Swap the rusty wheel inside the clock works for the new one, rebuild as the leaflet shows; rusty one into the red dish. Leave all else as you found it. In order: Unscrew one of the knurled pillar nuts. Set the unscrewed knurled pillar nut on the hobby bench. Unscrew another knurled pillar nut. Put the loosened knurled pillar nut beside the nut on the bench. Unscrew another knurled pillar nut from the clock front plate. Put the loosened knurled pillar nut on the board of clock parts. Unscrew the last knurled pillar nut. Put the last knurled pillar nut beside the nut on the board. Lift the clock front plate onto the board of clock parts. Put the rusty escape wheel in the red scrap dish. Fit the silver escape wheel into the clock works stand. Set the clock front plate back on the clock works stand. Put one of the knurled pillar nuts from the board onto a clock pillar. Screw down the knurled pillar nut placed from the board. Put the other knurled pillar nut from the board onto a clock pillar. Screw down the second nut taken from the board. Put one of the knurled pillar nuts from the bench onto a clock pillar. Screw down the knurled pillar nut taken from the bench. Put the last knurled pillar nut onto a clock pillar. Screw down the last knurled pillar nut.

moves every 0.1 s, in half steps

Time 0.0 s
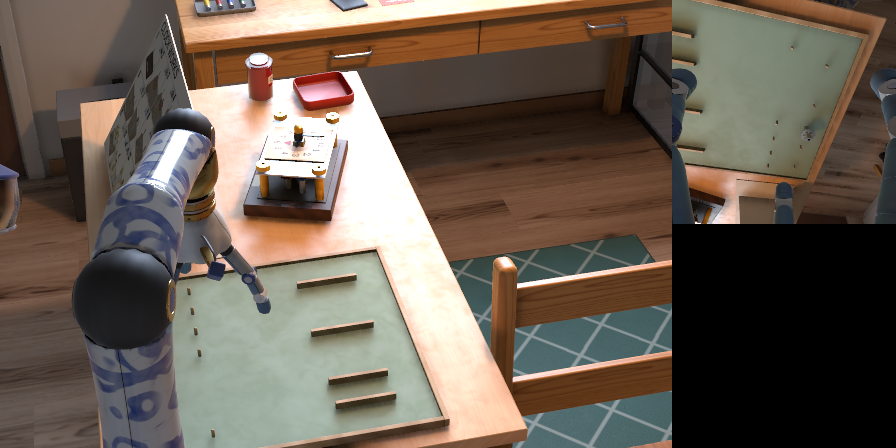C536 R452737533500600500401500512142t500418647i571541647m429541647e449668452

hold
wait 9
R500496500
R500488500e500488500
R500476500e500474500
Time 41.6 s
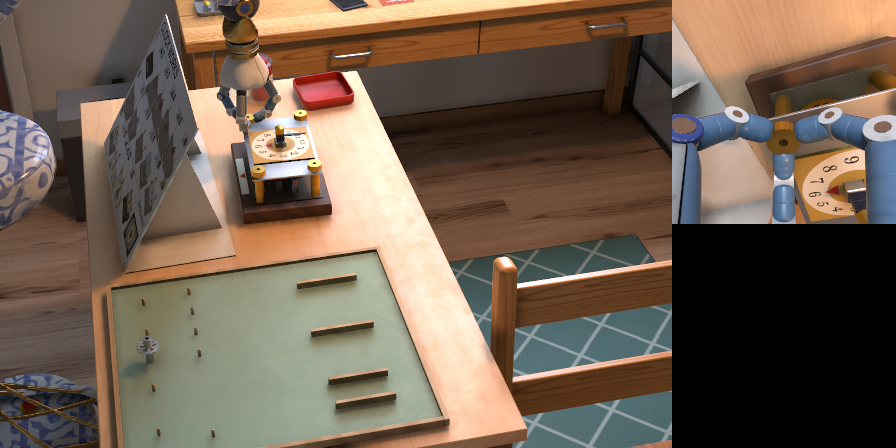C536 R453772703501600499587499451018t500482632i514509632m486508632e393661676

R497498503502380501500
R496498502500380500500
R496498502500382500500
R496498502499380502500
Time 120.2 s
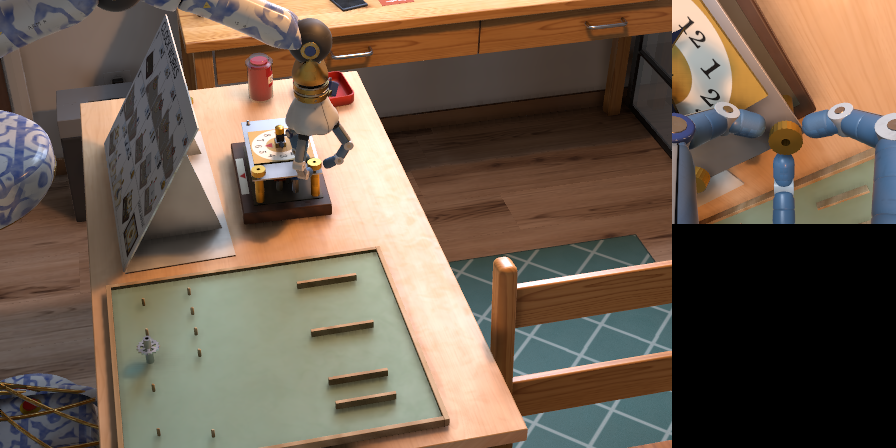C536 R485772664500600500553500415033t500475632i521512632m479512632e410680659

R500500500500618500500
R500500500500618500500
R500500500498620499500
R499500502498620499500
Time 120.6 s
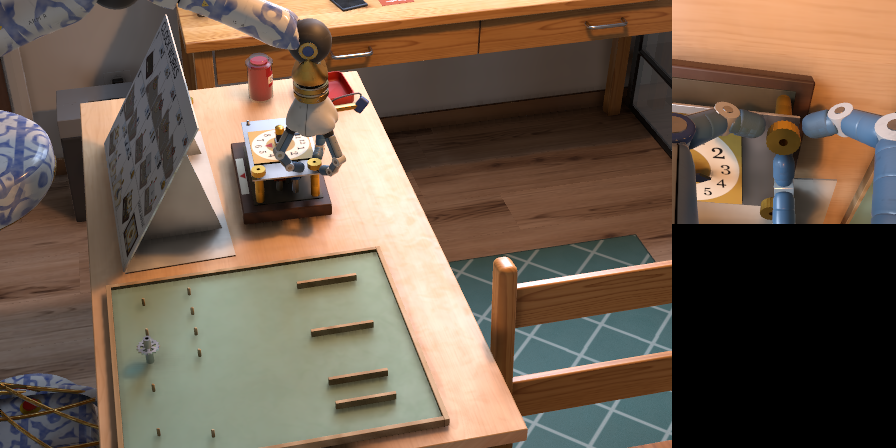C536 R485772664500600500467500406033t500475632i521512632m479512632e409681663

R499500502500618500500
R498500499500618500500
R500500500500610500500
R500498500500568500500
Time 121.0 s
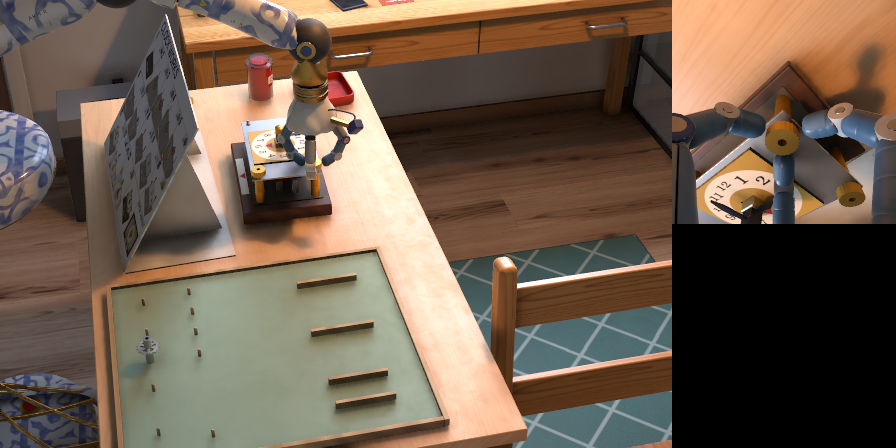C536 R485772665500600500408500460033t500475632i521512632m479512632e408682667

R500498500500524500500
hold
R500500500500500500500
hold
Rt500503500i498499500m502499500
R500500500t500506500i496498500m504498500
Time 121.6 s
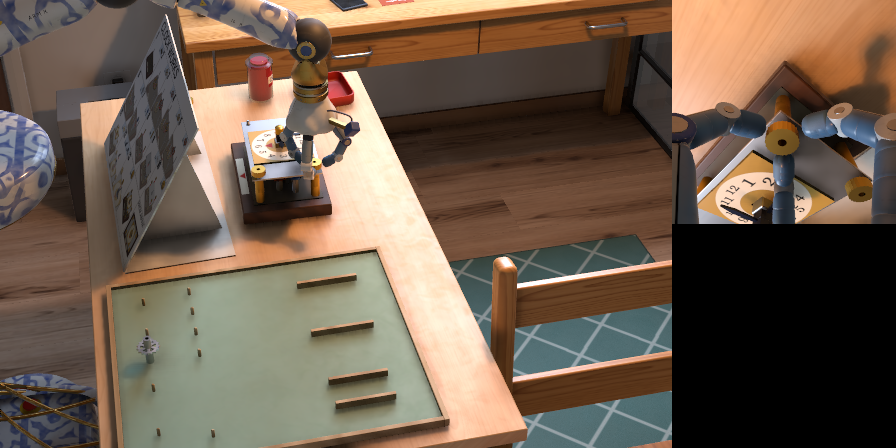C536 R485772665500600500407500464031t500477632i520512632m479512632e408682668

R500502500m504498500
Rt500504500i496498500m504498500
Rt500498500i496498500m504498500
Ri496498500m504498500
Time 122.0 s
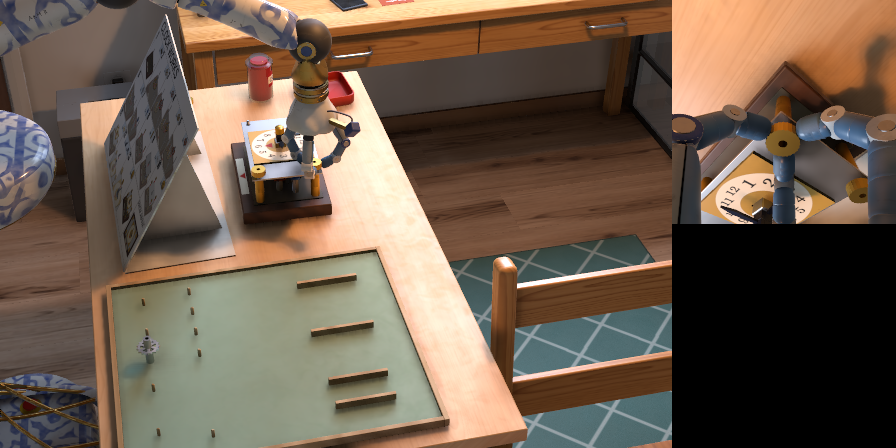C536 R485773665500600500407500464023t500480633i516510633m484509633e408683668

R500500500500492500500i501500500m504497500
R500500500500450500500i501501500m502499500
R500500500500406500500t500503499i496498498m503498498
R500500500500384500500t500507497i491494495m507496495
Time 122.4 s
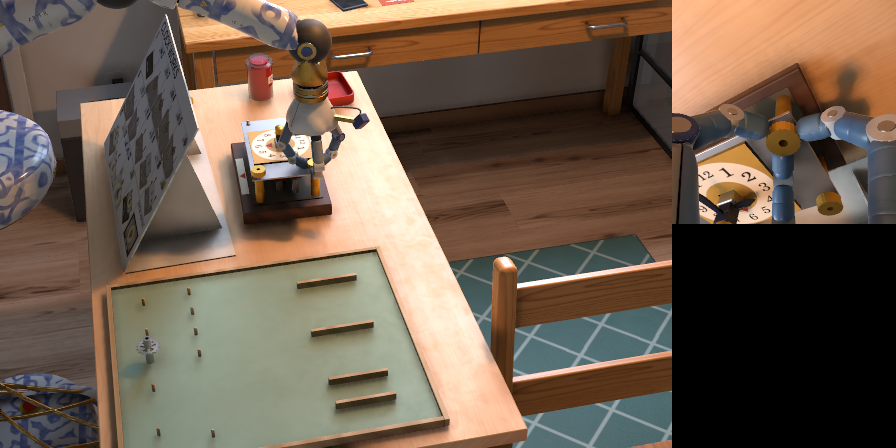C536 R485773665500600500433500425021t500480632i516510632m485507633e409682666

R500498500500380500500t500509495i487492491m511494491
R500498500500380500500i488492492
R500498500500380500500
R499498502500382500500t500506497m511497494
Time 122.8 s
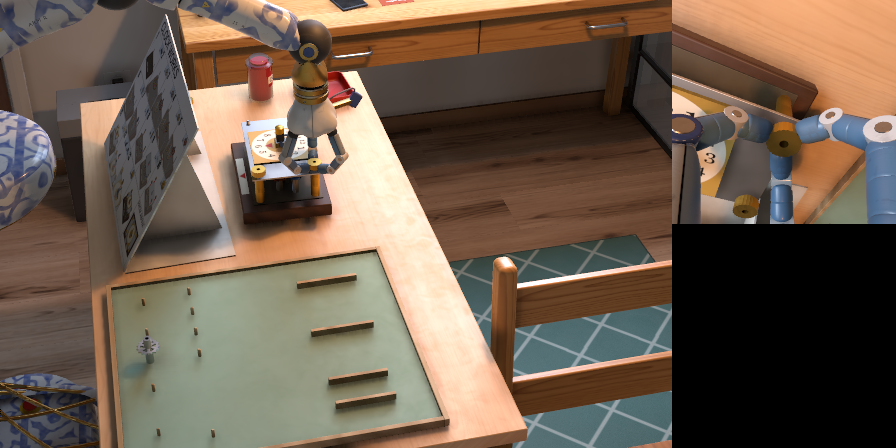C536 R485773664500600500516500401018t500482631i514510632m486506631e409680662

R499498502500380500500
R499498502500380500500
R499498502502382501500
R497498503500380503500
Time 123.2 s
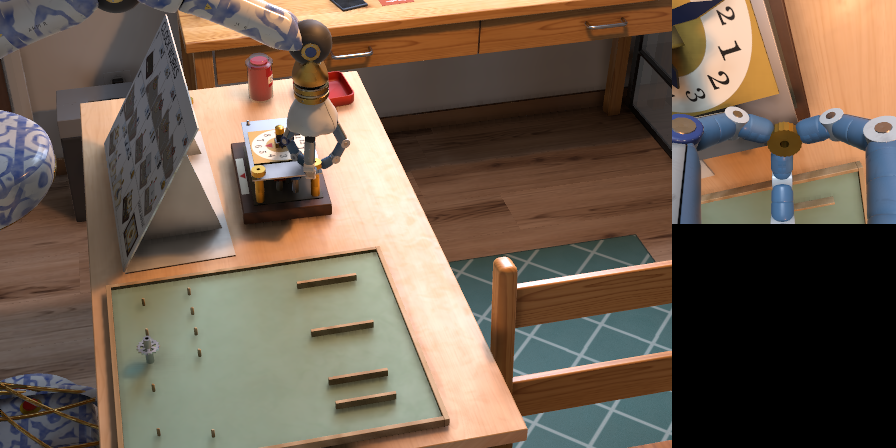C536 R485773664500600500587500452018t500482631i514510632m486506632e410679657

R497498503500378500500
R497498503500380500500
R496498502500382500500
R496498502500382500500m512497492
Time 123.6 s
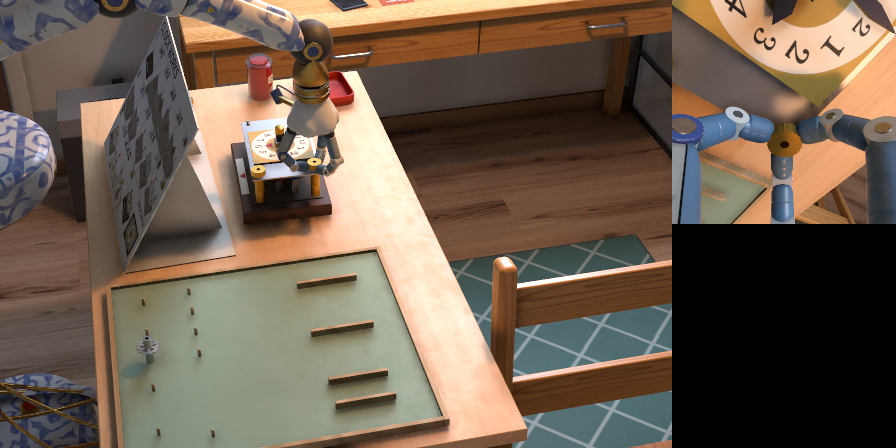C536 R486773664501600500592499538018t500483631i514511632m485507632e411679652

R496498502500380500500
R496498502499380502500
R496498502499380502500
R494498500500380500500
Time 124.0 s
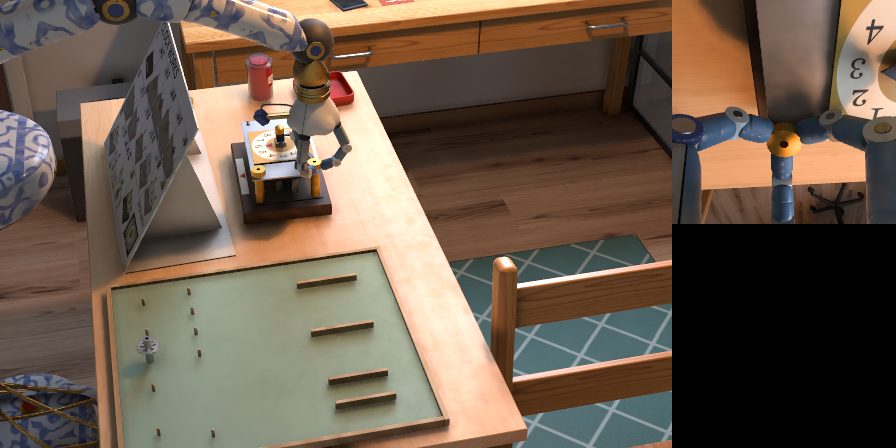C536 R486773665500600500527500596018t500482631i514510632m485507632e412680648

R494498500500380500500
R494498500500382500500
R494498500500382500500
R496498499500380500500
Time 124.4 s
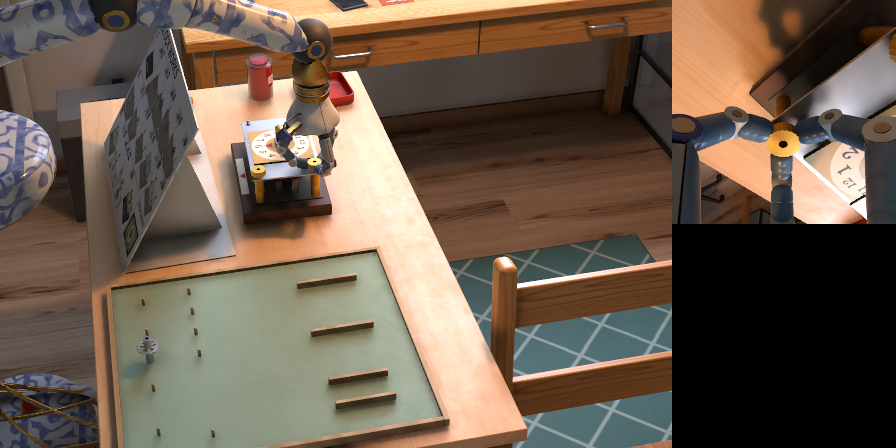C536 R486773665500600500442500581018t500482631i514510632m485506632e412681644

R496498499499380502500
R496498499500380500500
R497498497500390500500
R497498497500430500500
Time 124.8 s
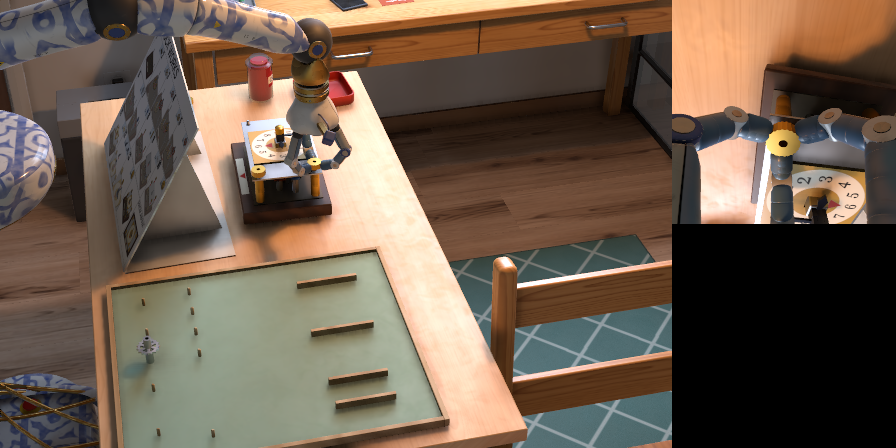C536 R485773665500600500401500512018t500482631i514510632m486506632e413683640

R497498497500476500500
R497498497500496500500i490492492m512499493
hold
Rt500505497i492494494m509498495
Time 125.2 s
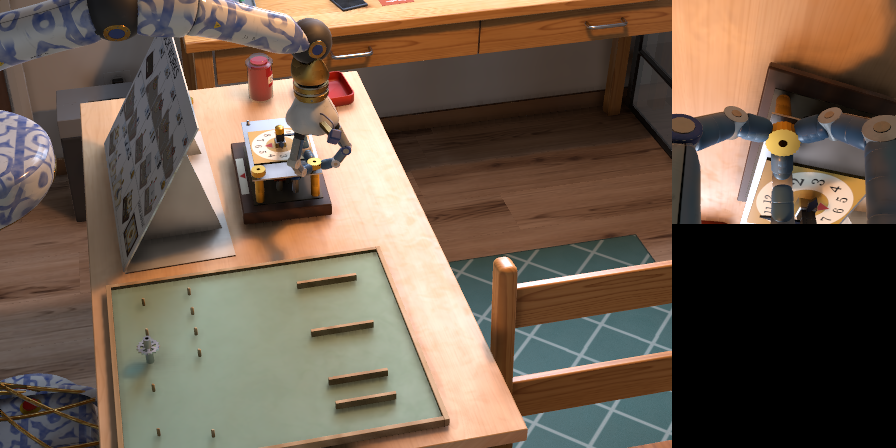C536 R485773665500600500400500507018t500481632i514509632m486507632e413683639

R498498496500504500500t500502499i497498498m503499498
R498498496500512500500t500499500i500501500m499500500
R498498496500554500500t500499500i501501500
R498500496500598500500t500498500i501501500m499501500
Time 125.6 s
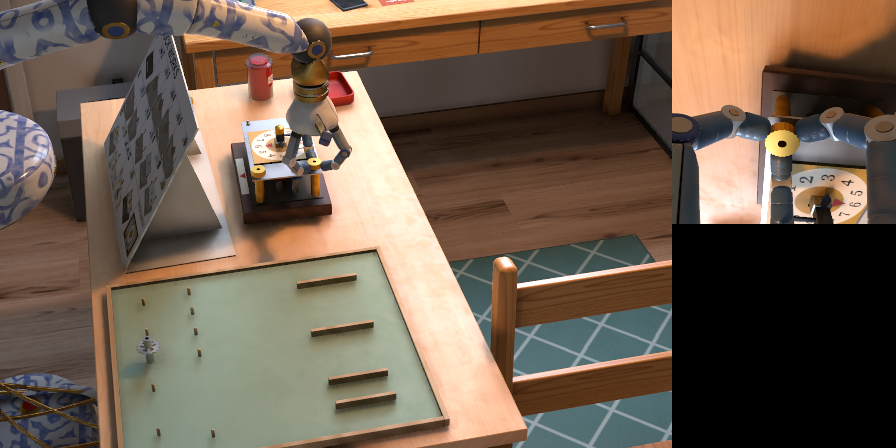C536 R485772665500600500406500533022t500479632i515510632m483507632e413682640

R498500499500616500500t500498500i502501500m499501500
R500500500500620500500t500495500i505503500m495503499
R500500500500618500500t500496500i505502500m495503499
R500498500500620500500t500498500m495504499
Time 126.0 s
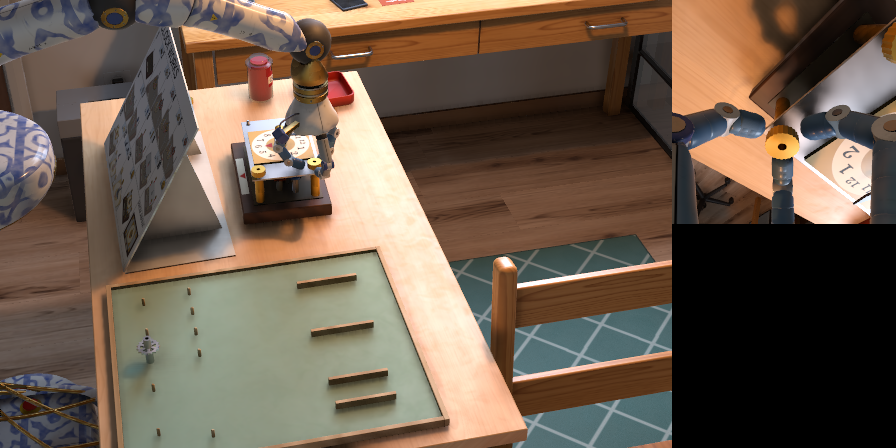C536 R485772665501600500467500594032t500475632i520512632m479511632e412680644

R500498500500618500500m498502500
R502500501502620501500i501500500m500501501
R500500500502618501500
R500500500500618500500
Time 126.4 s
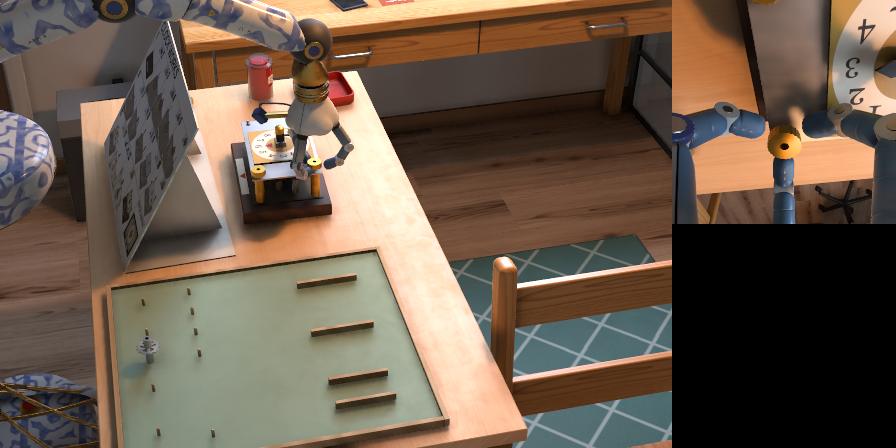C536 R485772664500600500553500585033t500475632i521512633m478512633e411679648

R499500502500620500500t500500501
R500500500500618500500
R500500500500618500500
R498500499500620500500
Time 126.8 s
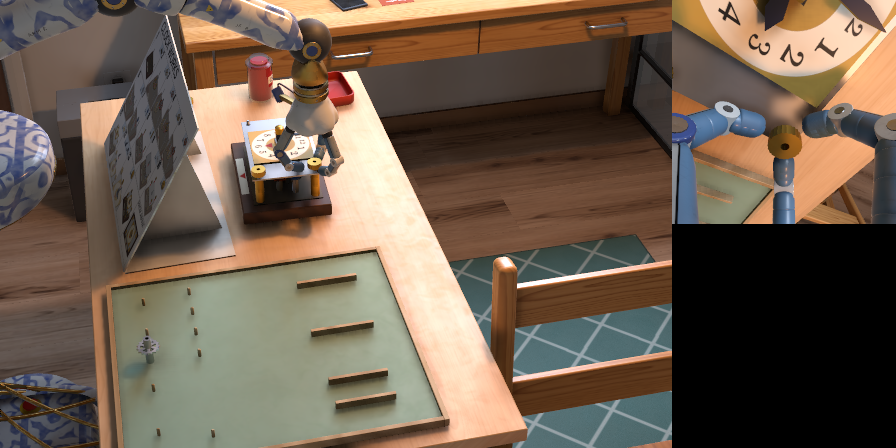C536 R485773664500600500599500511033t500475633i521512633m478512633e411679653

R498500499500618500500
R500498500500618500500
R500498500500618500500
R500500500500618500500
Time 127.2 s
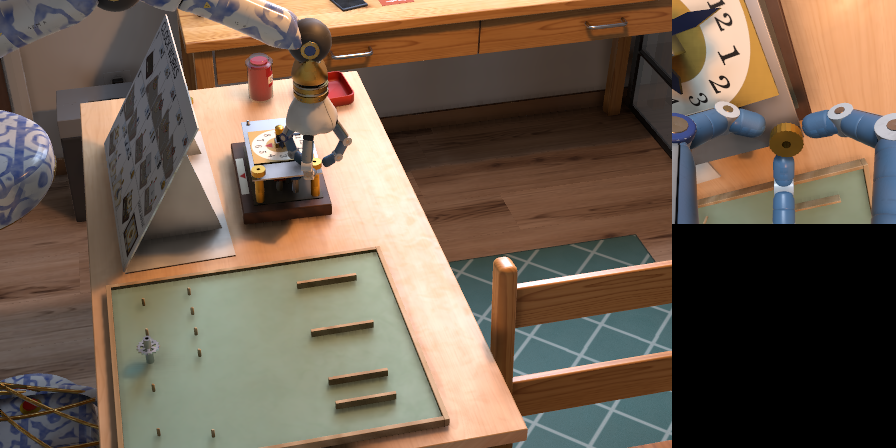C536 R485772664500600500571500430033t500475633i521512633m479512633e410679658

R500500500500618500500
R500500500500618500500
R500500500500620500500
R500500500500610500500
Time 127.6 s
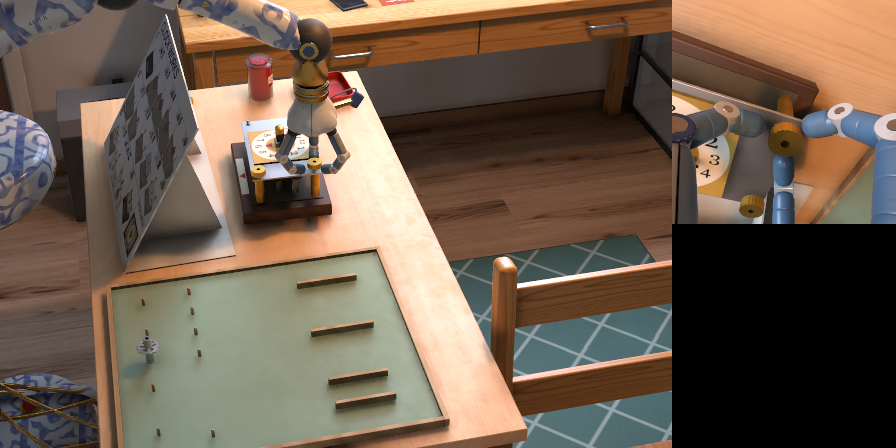C536 R485773665500600500490500400033t500475633i521512633m479512633e409681662

R500498500500568500500
R500498500500524500500
hold
R500500500
Rt500503500i498499500m503499500
Rt500505500i496497500m505498500
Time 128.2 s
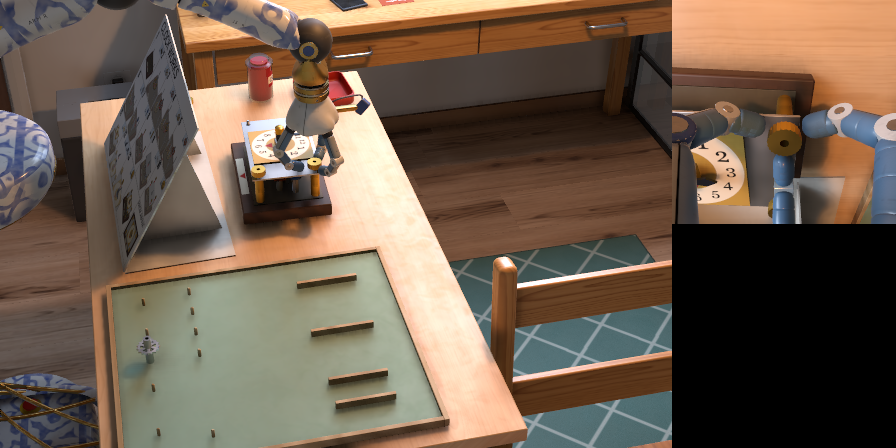C536 R485772665500600500470500404032t500476633i521512632m479512633e409681663

hold
R500502500t500504500i496498500m504497500
Rt500503500i496498500m504497500
R498500499t500504500i499500500m504497500
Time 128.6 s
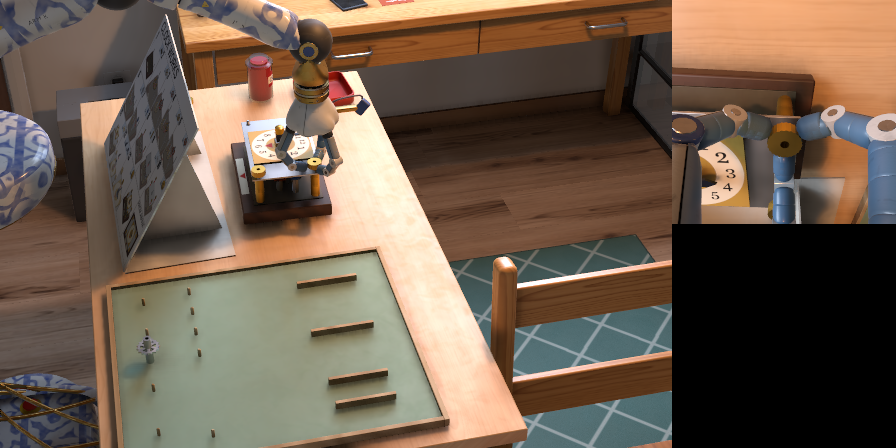C536 R485773665500600500471500404022t500481633i517510633m484509633e409681663

Rt500498500m505497500
Rt500501498i496498498m503499498
Rt500505496i491495495m506497495
Rt500507496i490495494m507496494
R500498500500492500500
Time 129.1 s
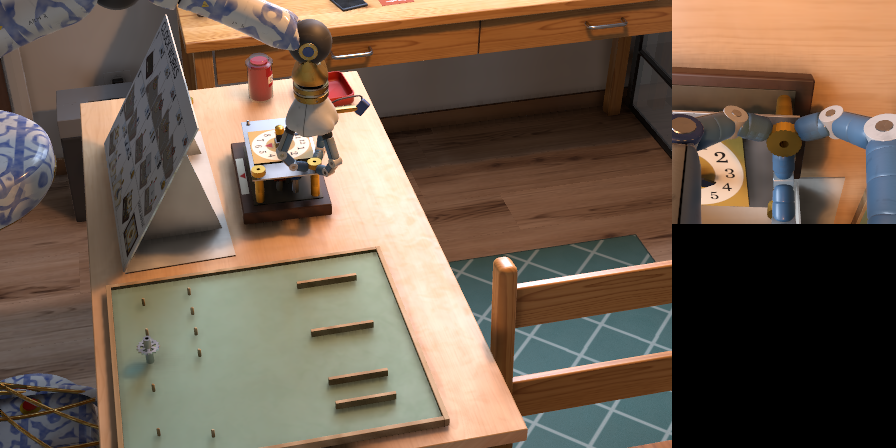C536 R485773665500600500471500404019t500482632i516509632m486508632e409681663

R500498500500450500500
R500498500500406500500
R500498500500386500500i491494494m508497494
R498496499500382500500t500507496i490493493m510496493
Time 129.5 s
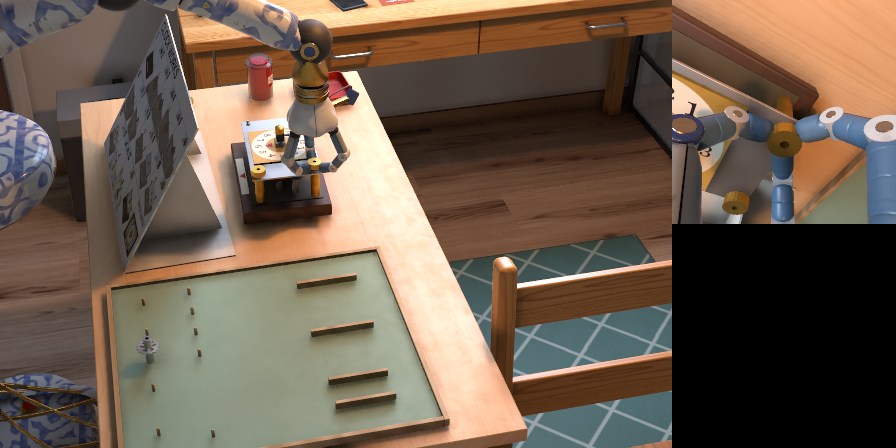C536 R485773664500600500528500404019t500482632i515510632m486507632e410680661

R499496502500380500500i489492493m511496493
R499498502500378500500i489492492
R499498502500380500500
R499498502502380501500i489491492
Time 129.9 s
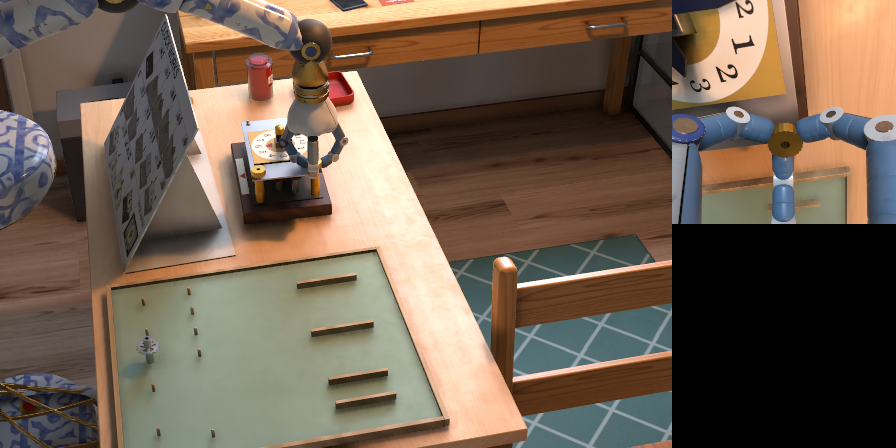C536 R485773664500600499593499462018t500483632i515510632m486507632e410679656

R497496500502380501500
R496498502500380500500
R496498502500380500500
R496498502500382500500
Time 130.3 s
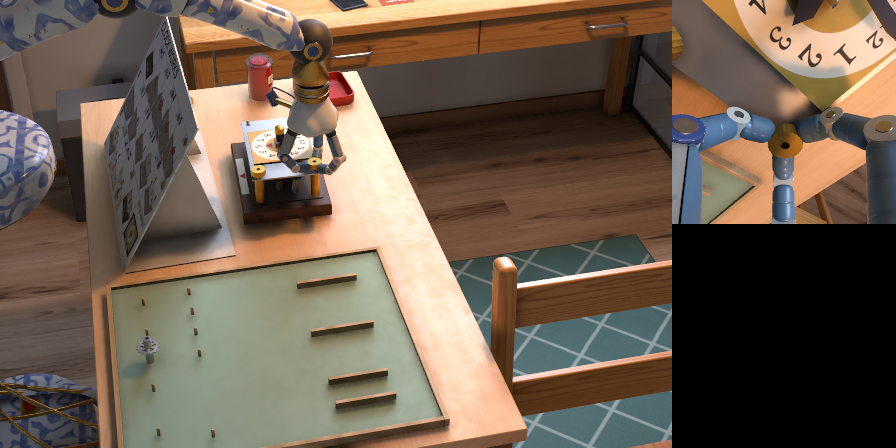C536 R486773664500600500592500539018t500483632i515510632m486508632e411679651

R496498502500382500500
R494498500500380500500
R494498500499380502500
R494498500499382502500i491491492m513496492
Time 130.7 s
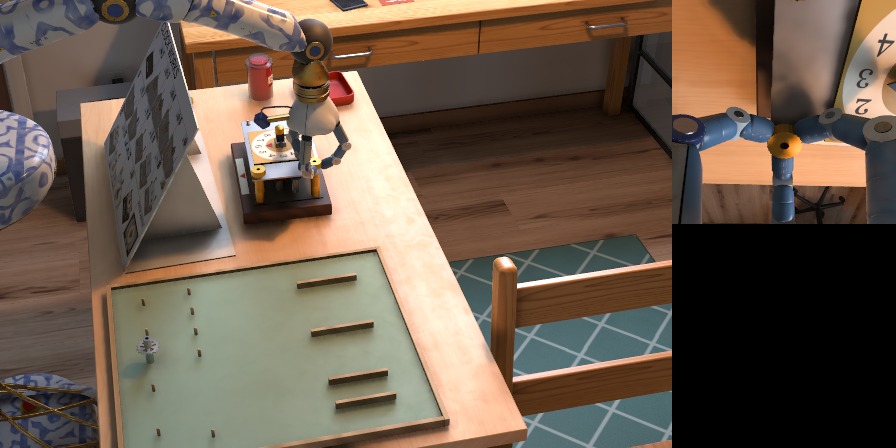C536 R486773665500600500516500599018t500483632i514509632m485507632e412680647

R494498500500380500500
R496498499500382500500
R496498499500382500500
R496498499500380500500
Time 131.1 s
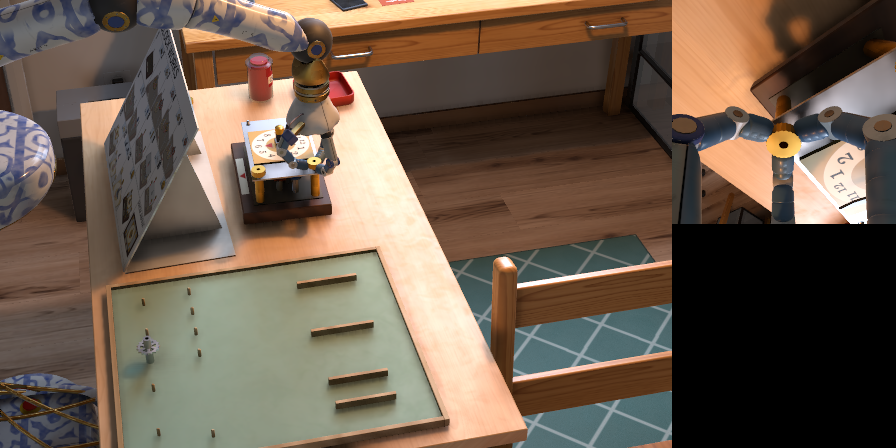C536 R486772665500600500433500574018t500482632i515508632m486507632e412681643

R497500497500380500500
R497500497500390500500i490493493m511497493
R497496497500430500500
R498494496
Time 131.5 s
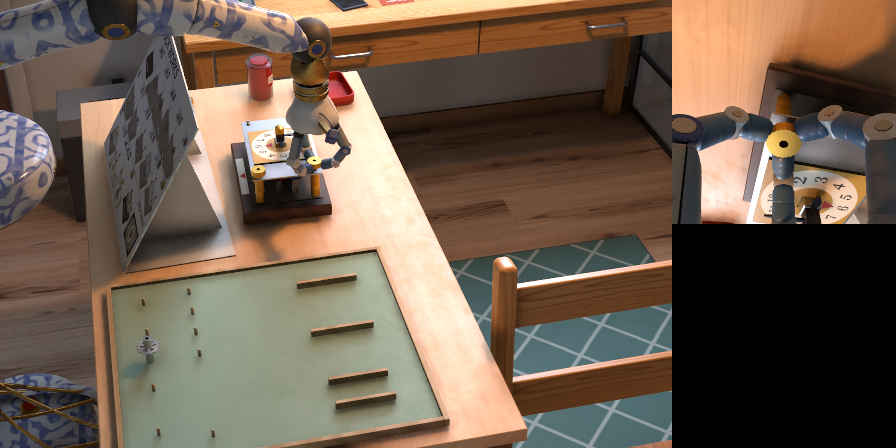C536 R485772665500600500400500508018t500482632i516508632m487507631e413682639

hold
hold
hold
hold
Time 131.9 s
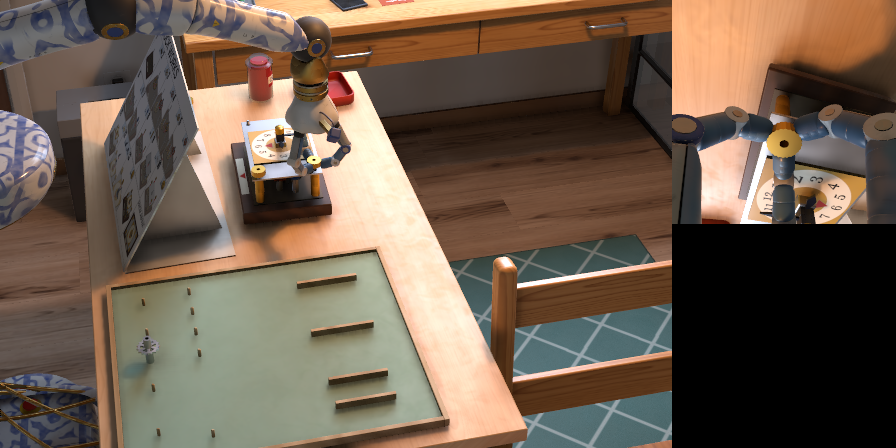C536 R485771665500600500400500507018t500482632i516508632m487507631e412682639

R500478500500504500500m509497495
R497458495500514500500
R491460471500550500500t500506496i490494493m508498496
R483476443499588502500
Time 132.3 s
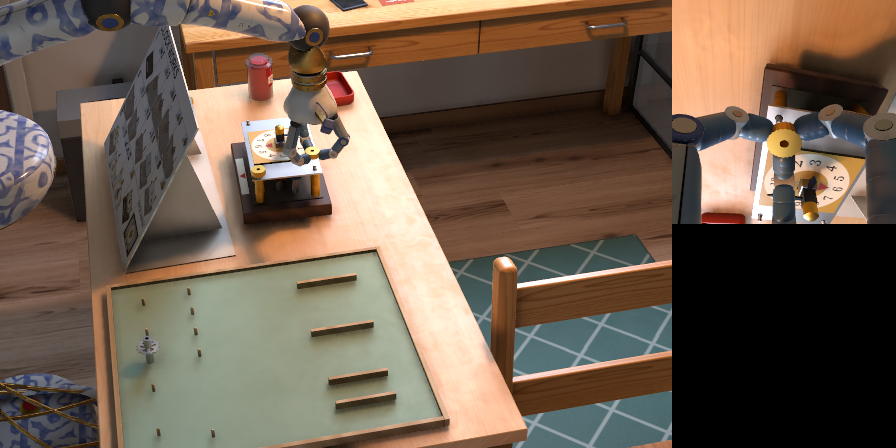C536 R484765662501600500403501525018t500482632i516508632m487508631e411677638

R480492431502606501500t500506497i490494494m507498496
R478502427502610501500
R478508427500608500500
R475512427499608502500
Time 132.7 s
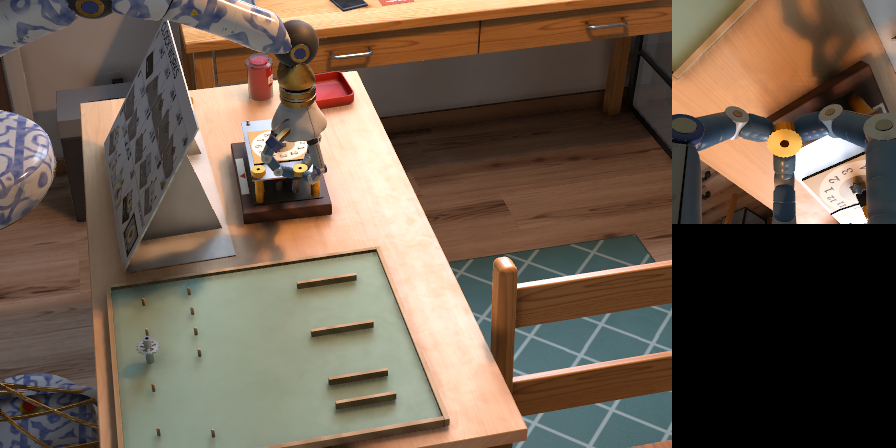C536 R480765646501600500451500587019t500482632i517508632m487508631e407669632

R475516427499608502500
R477518428500610500500m507497497
R479520429500610500500
R480520428500608500500
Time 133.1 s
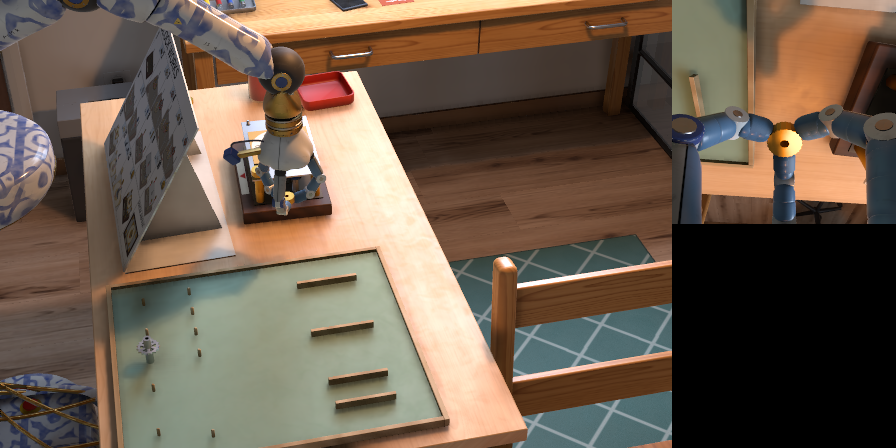C536 R475769631501600500530500595019t500482632i516508632m487508632e404666630

R480524431502608501500
R482528432499608502500
R483532433499608502500
R484532439500608500500
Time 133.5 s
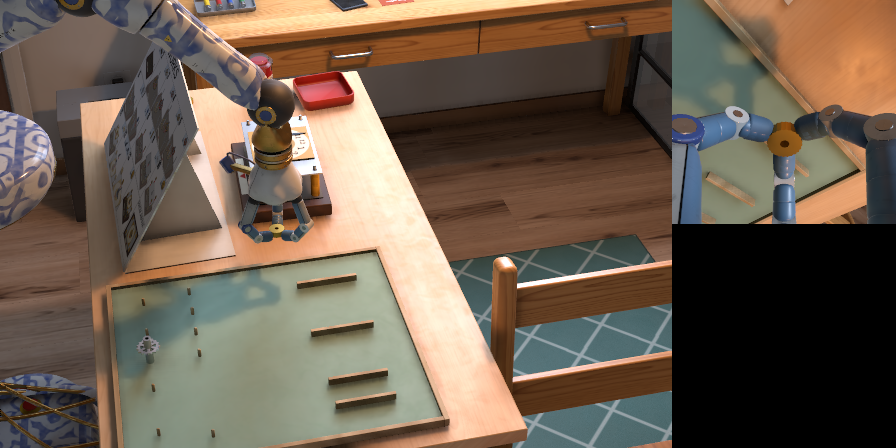C536 R471775615500600500590500543019t500482632i516508632m487508632e405667628

R486534451500608500500
R489532467498600499500
R494518485498562499500
hold
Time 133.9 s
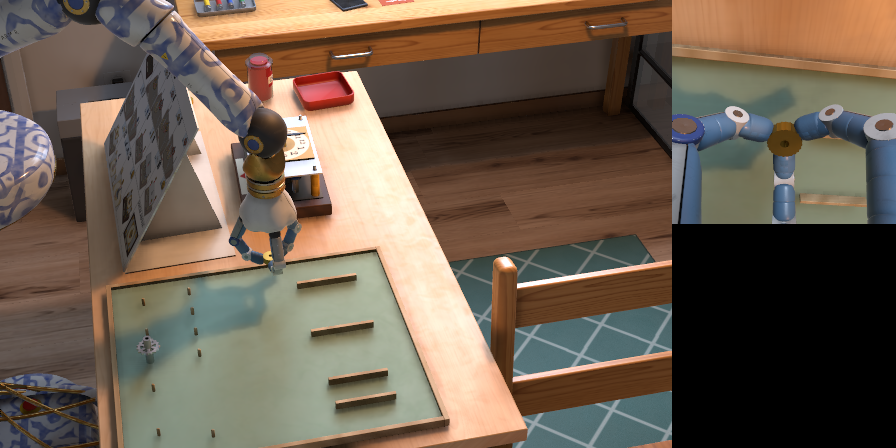C536 R469782608500600500597500477019t500482632i516508632m487508632e407670629

R500500500500502500500
R500500500
R500502500
R500514500
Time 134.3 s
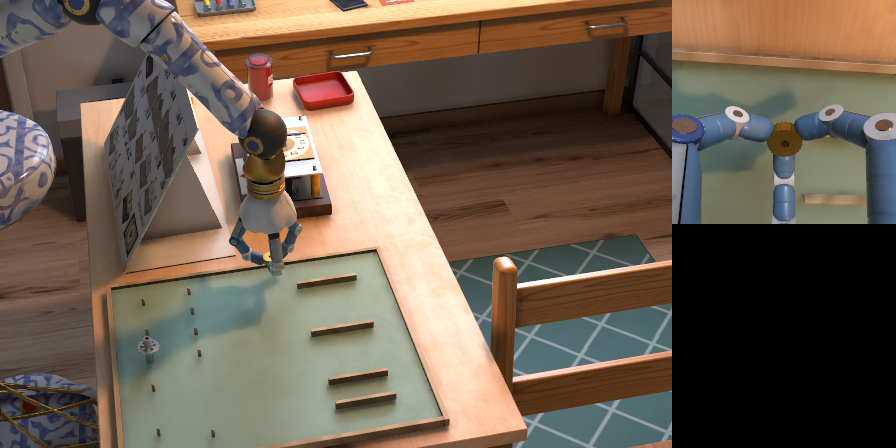C536 R469782608500600500597500476019t500482632i516508632m487508632e407671629

R502528501
R502536501
R499538502t500505497i490495493m507497495
R497530500
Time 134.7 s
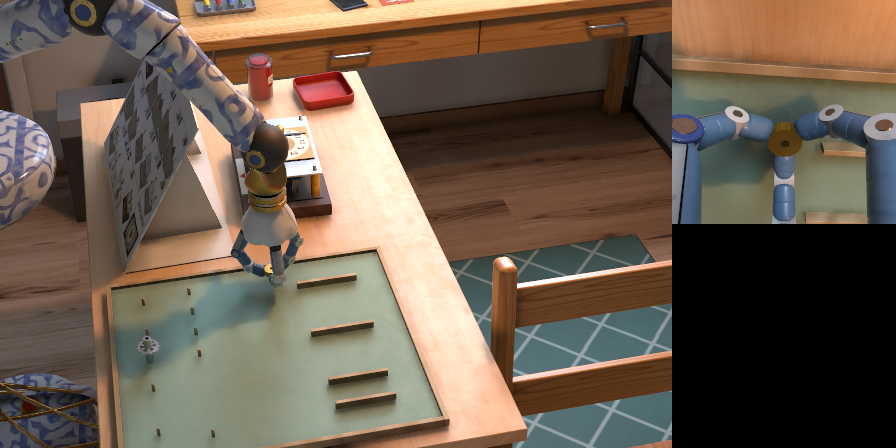C536 R469788608500600500597500476019t500482632i516508632m487508632e409675628

R498520499
hold
R500502500
hold
hold
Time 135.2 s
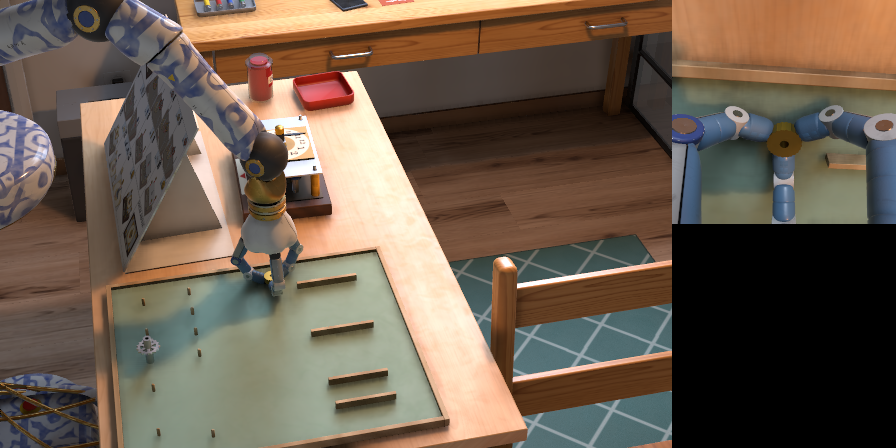C536 R469792608500600500597500476019t500482632i516508632m486508632e410677628

Rt500504498i493496495m505498497
Rt500501499i497498498m502499499
Rt500499500i501500500m499500500
Rt500499500i501500500m499501500
Rt500498500i501501500m499501500
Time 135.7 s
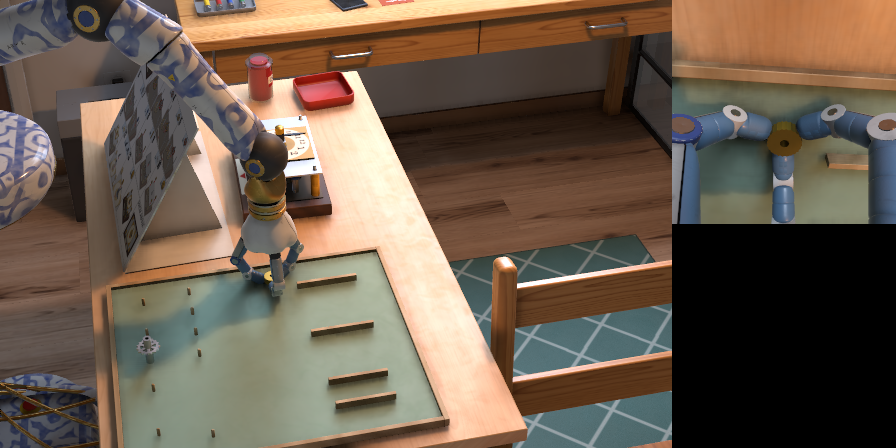C536 R469792608500600500597500476022t500481632i518509632m485508632e410677628

Rt500498500i502501500m498501500
Rt500494500i504503500m494504500
Rt500495500i504503500
Rt500497500i502502500
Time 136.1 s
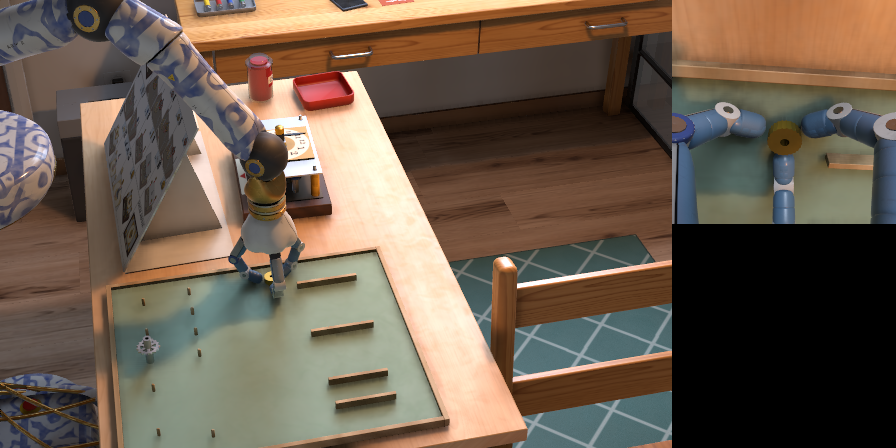C536 R469792608500600500597500476031t500476632i521511632m481511632e410677628

Ri501501500
R500496500500502500500
R503474503500510500500
R508452509500526500500
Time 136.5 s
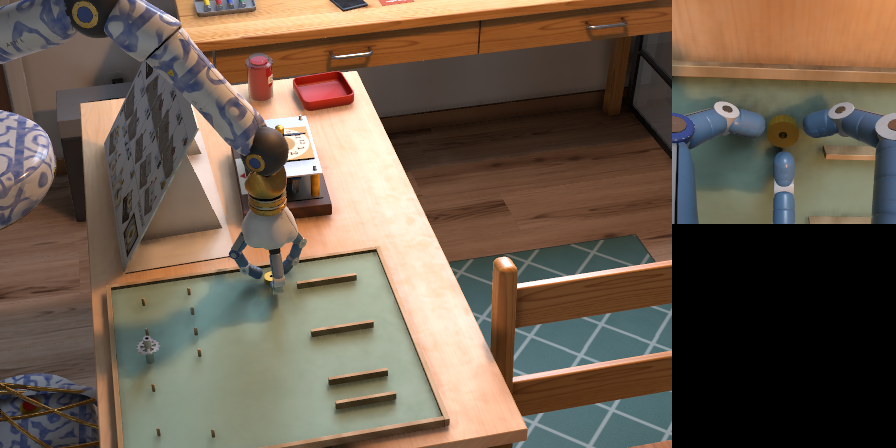C536 R469788608500600500596500471034t500475632i522512632m479512632e409676628

R521442537500560500500
R535442564500590500500
R538444582500604500500
R530448591500608500500
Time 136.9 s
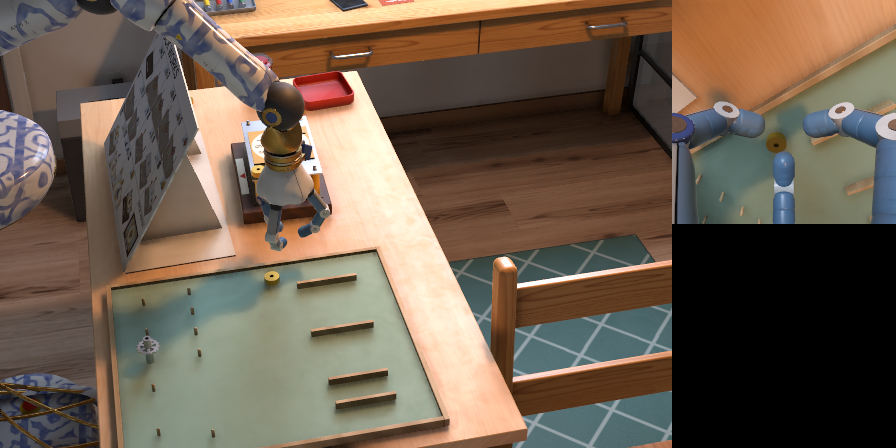C536 R476776623500600500556500417034t500475632i522512632m479512632e409672640

R515450597500608500500
R501452601500608500500
R478456600502610501500
R460464597502608501500
